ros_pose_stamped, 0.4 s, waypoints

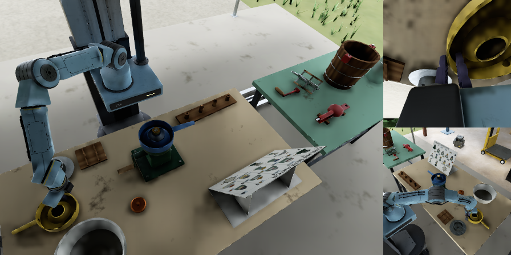R 534 -387 38, 0 0 -100, 72 -69 0, 15. Base. Camera 1032 -191 973, -48 36 -80, 50 86 9
pose: {position: {x: 0.5343, y: -0.3875, z: 0.0375}, orientation: {x: -0.920, y: -0.392, z: -0.001, w: 0.002}}
gripper: {position: 0.0150}
base: {forward: 0.0000, left: 0.0000, turn_left: 0.000}

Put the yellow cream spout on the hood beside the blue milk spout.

pose: {position: {x: 0.5345, y: -0.3875, z: 0.0371}, orientation: {x: -0.920, y: -0.392, z: -0.001, w: 0.002}}
gripper: {position: 0.0000}
